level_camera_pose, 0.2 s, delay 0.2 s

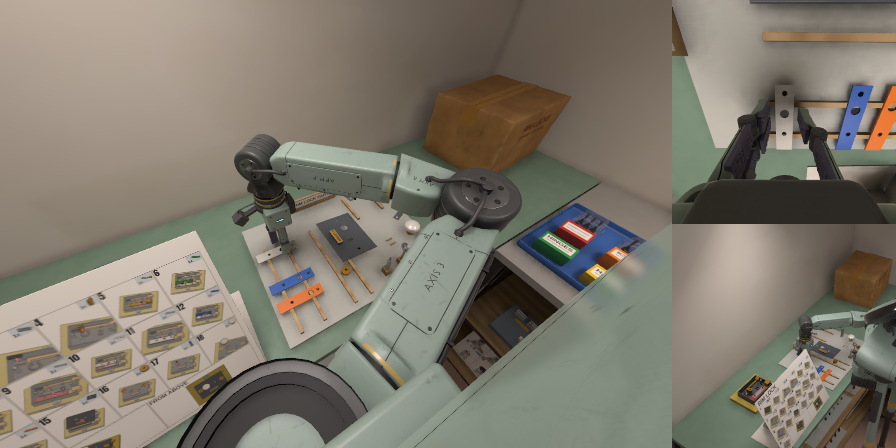R -140 495 385, -1 100 0, 50 0 -86, 35. Base. Head -30 48. Camera 543, 0 74 67, 100 0 0
R465624346499600500550500414035 B500500500 E500500

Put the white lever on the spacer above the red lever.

R465627346500600500550500414035
